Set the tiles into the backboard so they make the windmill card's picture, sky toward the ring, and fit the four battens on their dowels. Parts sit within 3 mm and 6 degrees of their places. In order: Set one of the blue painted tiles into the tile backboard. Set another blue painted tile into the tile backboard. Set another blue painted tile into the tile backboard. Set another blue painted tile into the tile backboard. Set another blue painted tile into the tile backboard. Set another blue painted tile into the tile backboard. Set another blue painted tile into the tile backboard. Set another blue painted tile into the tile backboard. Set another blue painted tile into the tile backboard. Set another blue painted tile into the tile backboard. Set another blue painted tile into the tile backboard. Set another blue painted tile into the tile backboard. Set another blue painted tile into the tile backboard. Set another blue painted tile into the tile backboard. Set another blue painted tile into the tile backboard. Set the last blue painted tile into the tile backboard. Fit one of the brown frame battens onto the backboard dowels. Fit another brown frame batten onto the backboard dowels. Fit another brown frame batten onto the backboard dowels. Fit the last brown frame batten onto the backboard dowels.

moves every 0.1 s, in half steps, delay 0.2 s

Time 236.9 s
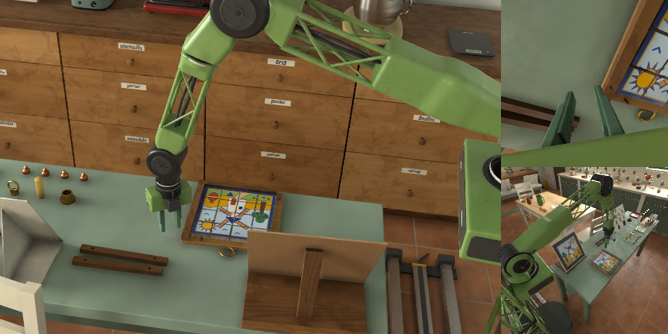C536 R460812589498600499583502556032e506642581

R430500410500414500500
R437500417499424502500
R447502431499436502500
R465504455500456500500
R482502476500478500500
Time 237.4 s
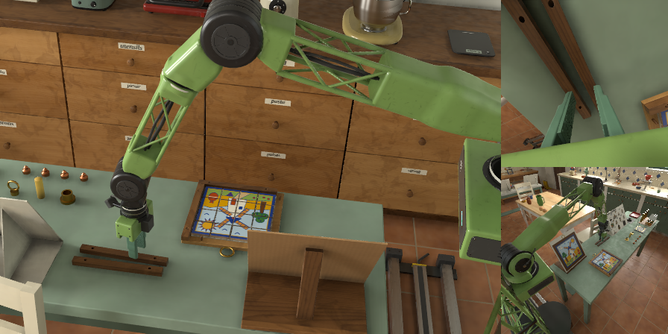C536 R443812566499600498523502597032e501649562

R494500491499492502500
R500502500
R501504503
hold
hold
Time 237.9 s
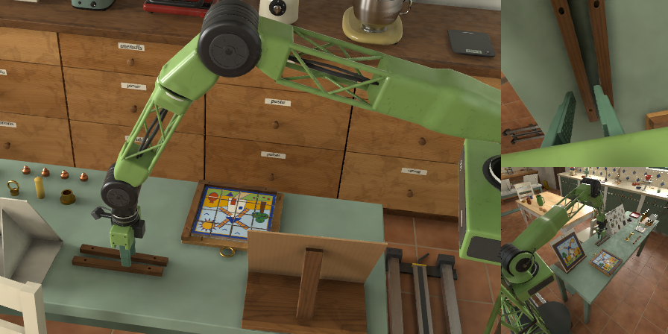C536 R440813563499600498513502599032e501650560

R498510499
R497522501
R497528501
R498526499
R498518499
R500510500
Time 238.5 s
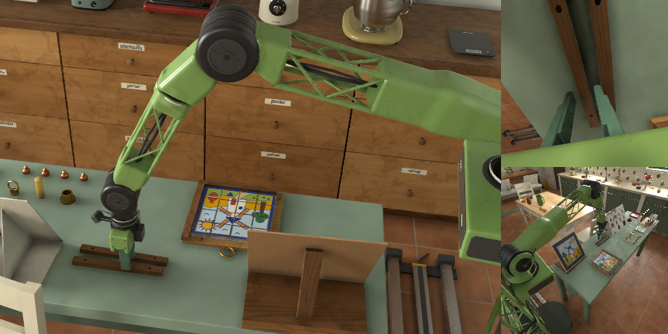C536 R440818563499600498513502599032e500655560

hold
hold
R500500500500502500477
hold
R500500500500500500500
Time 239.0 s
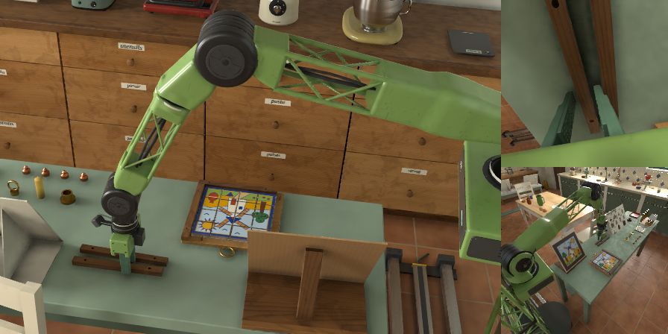C536 R440819563499600498513502599032e499656560

hold
hold
hold
R500498500
R498488499
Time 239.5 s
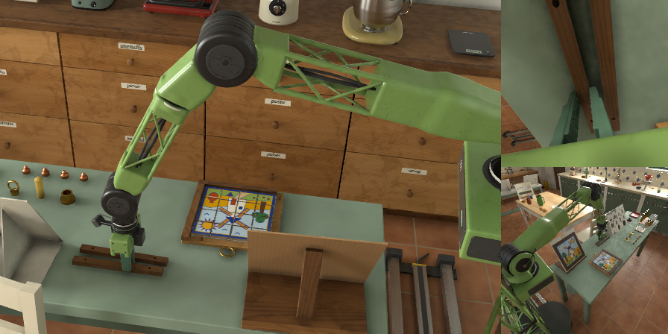C536 R440819563499600498514502599018e499656560

R498476499
R500464500
R502458501
R502466501
R500480500
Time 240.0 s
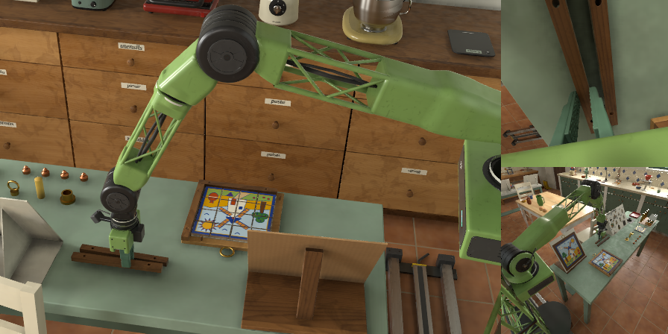C536 R440814563499600498514502599018e501650560

R498492499
hold
hold
hold
R508500503
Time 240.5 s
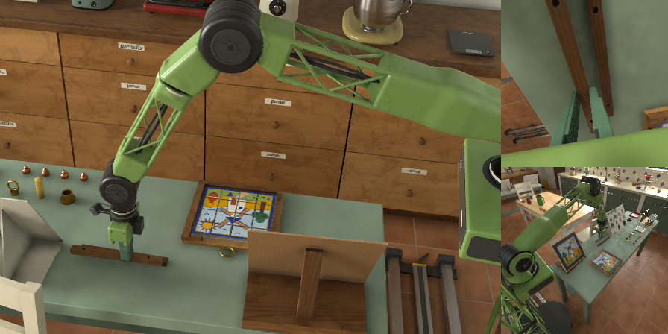C536 R440810563499600498514502599018e502648560

R518500505
R540498512
R562500520
R583500527
R596500528
R603498530
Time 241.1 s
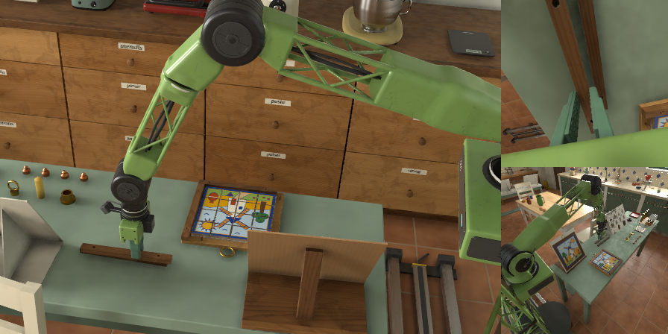C536 R450810566499600498514502599018e504642564

R601498529
R601498529
R604498531
R603498533
R603500530
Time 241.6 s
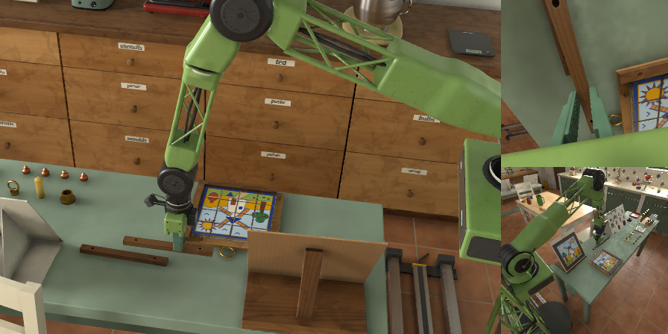C536 R477810574498600498514502599018e508633572

R598504530
R592504528
R586504526
R578504523
R554506517
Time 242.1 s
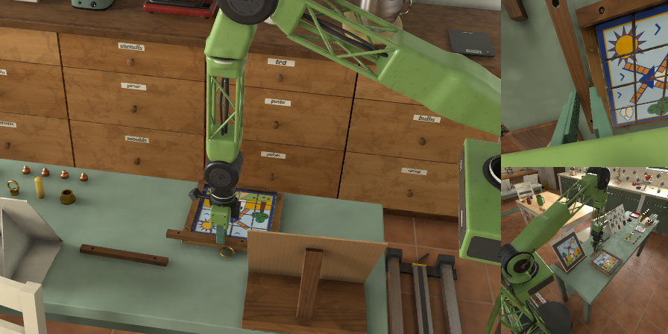C536 R504810582498600498514502599018e511630583

R529506510
R511504505
R503504502
hold
R499502502500498500500
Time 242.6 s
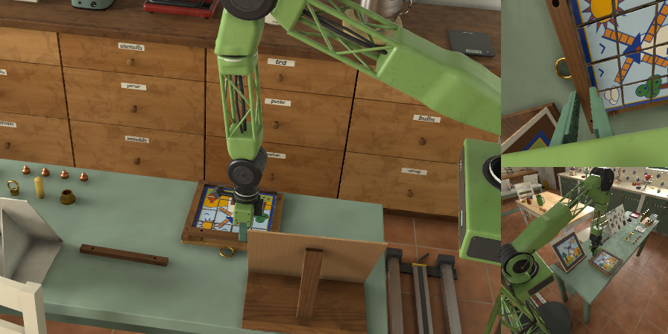C536 R514811586499600498514502599018e511632587

hold
R500500500
hold
hold
R500502500500502500500
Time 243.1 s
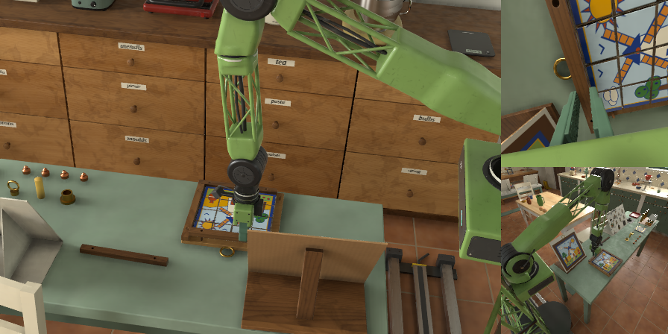C536 R514812586499600498513502599018e511632587

hold
R498504499
R499504497
R500506500500498500500
R500508500
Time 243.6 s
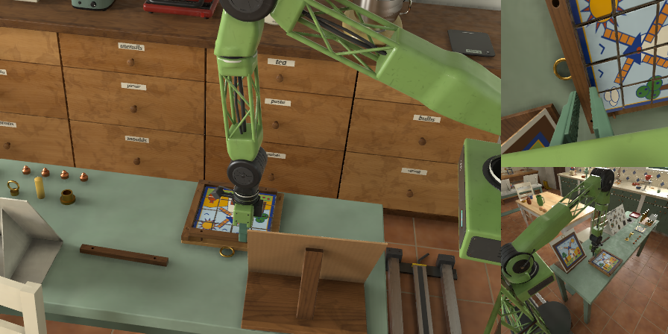C536 R514813586499600498514502599018e511633587

R500510500
R498512499
R498512499
R499510497
R499508497
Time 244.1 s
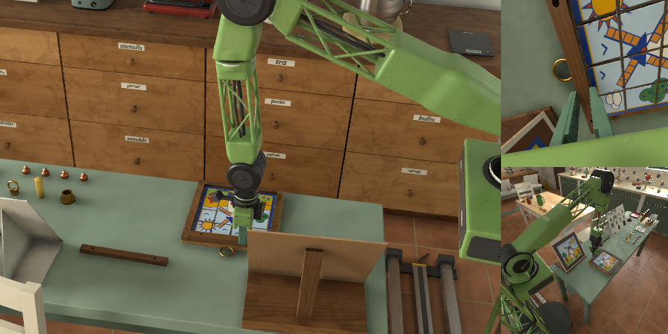C536 R514815585499600498513502599018e510636587

R499506497
hold
hold
R501504498500500500515
R501502498500500500506
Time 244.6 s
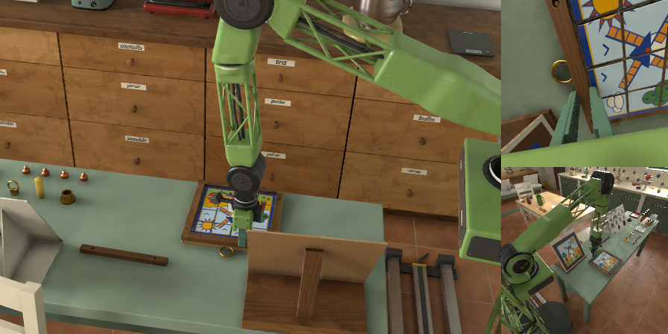C536 R514816585499600498513502599018e509637587

hold
hold
hold
hold
hold
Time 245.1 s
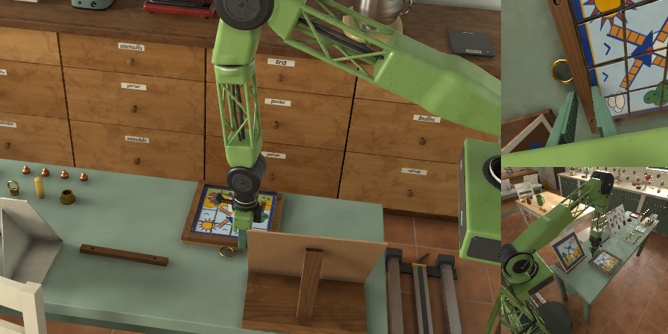C536 R514817585499600498513502599024e509637587

hold
R500494500
R498488499
R493480500
R482476498500500500508
R455480492
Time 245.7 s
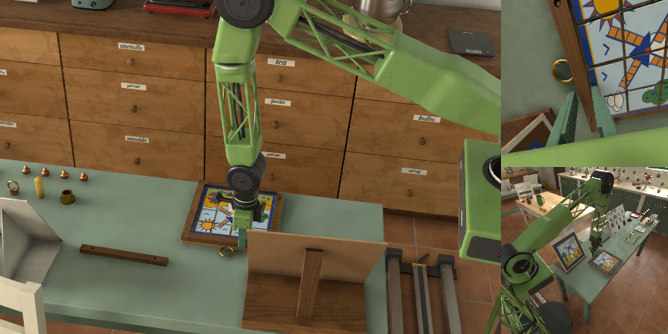C536 R514815585499600498513502599024e510634586

R425490486500502500500
R409498482
R403500483500502500500
R397500482
R390500482
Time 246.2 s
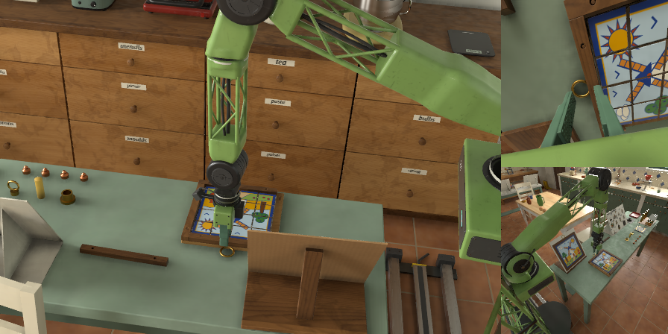C536 R497812582499600498514502599032e509633580

R387498482500502500500
R387498482
R385500481501502503500
R384502480501502503500
R394502479
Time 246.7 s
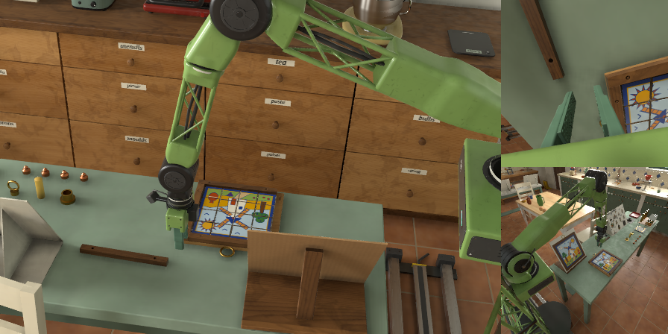C536 R467811577500600498516502599032e505640572

R410506483
R440506489500502500500
R469504496
R488504499
R497504501
